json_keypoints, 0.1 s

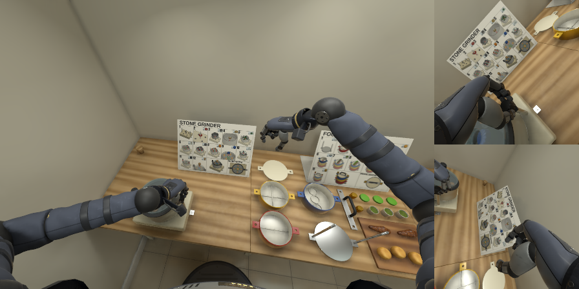R 530 -200 377, 0 0 -100, 70 71 0, 27, tips 14 18 124, 15 75 126, 6 44 74, -10 40 66, -22 39 60. L 408 150 174, 0 0 -100, -92 38 0, 18, tips 16 -29 124, 24 -60 125, 5 -64 125, -10 -43 56, -22 -42 51. Base. Head 0 49. Camera 127 0 830, 66 0 -75, 0 -100 0
{"right": {"points": [530.0, -199.4, 497.0, 513.5, -216.2, 377.0, 546.3, -183.0, 376.9], "thumb": [14.3, 17.8, 124.0], "index": [15.0, 75.4, 125.6], "middle": [6.1, 43.5, 74.2], "ring": [-9.8, 40.2, 65.6], "little": [-21.5, 39.5, 59.7]}, "left": {"points": [408.7, 150.1, 294.1, 390.9, 157.4, 174.2, 425.7, 142.9, 174.1], "thumb": [15.5, -29.1, 124.0], "index": [23.5, -59.9, 124.8], "middle": [5.1, -63.7, 125.0], "ring": [-9.8, -42.6, 56.0], "little": [-21.7, -41.8, 51.3]}, "base": [0.0, 0.0, 0.000], "head": [0.001, 0.850]}

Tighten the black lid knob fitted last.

{"right": {"points": [531.0, -199.1, 496.6, 514.2, -216.1, 376.6, 547.3, -182.6, 376.5], "thumb": [13.6, 17.0, 124.0], "index": [14.9, 75.1, 125.6], "middle": [6.0, 43.7, 74.4], "ring": [-9.8, 40.0, 65.3], "little": [-21.8, 39.6, 59.1]}, "left": {"points": [411.1, 151.3, 294.0, 400.3, 156.3, 174.0, 421.2, 146.5, 173.9], "thumb": [15.3, -63.2, 109.0], "index": [20.9, -44.7, 118.9], "middle": [5.1, -45.7, 116.9], "ring": [-9.9, -42.4, 56.0], "little": [-21.1, -41.0, 52.1]}, "head": [-0.001, 0.848]}
